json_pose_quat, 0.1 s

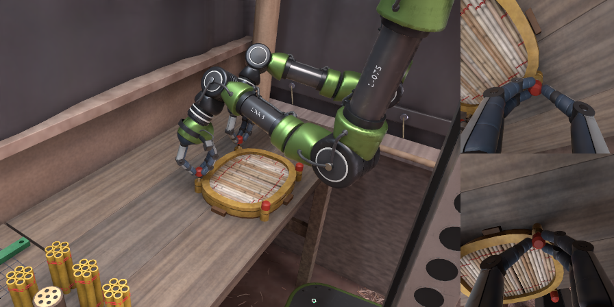R 469 -79 73, -2 -3 -100, -25 -97 3, 12, tips 0 -15 145, 12 15 146, -12 14 146. L 492 130 73, -4 -6 -100, 67 74 -8, 10, tips 0 14 144, 12 -11 145, -12 -15 146. Base. Camera 63 909 675, 34 -78 -53, -90 -43 5
{"right": {"position": [0.469, -0.079, 0.073], "rotation": [0.015, 0.992, -0.126, -0.006], "gripper": 0.012, "thumb": [0.000, -0.015, 0.145], "index": [0.012, 0.015, 0.146], "middle": [-0.012, 0.014, 0.146]}, "left": {"position": [0.492, 0.130, 0.073], "rotation": [0.010, -0.357, -0.933, 0.037], "gripper": 0.010, "thumb": [0.000, 0.014, 0.144], "index": [0.012, -0.011, 0.145], "middle": [-0.012, -0.015, 0.146]}, "base": [0.000, 0.000, 0.000]}

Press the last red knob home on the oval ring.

{"right": {"position": [0.469, -0.079, 0.065], "rotation": [0.014, 0.992, -0.126, -0.006], "gripper": 0.000, "thumb": [0.000, -0.006, 0.142], "index": [0.012, 0.007, 0.143], "middle": [-0.012, 0.006, 0.143]}, "left": {"position": [0.492, 0.130, 0.066], "rotation": [0.009, -0.357, -0.933, 0.037], "gripper": 0.000, "thumb": [0.000, 0.004, 0.140], "index": [0.012, -0.005, 0.143], "middle": [-0.012, -0.002, 0.141]}}
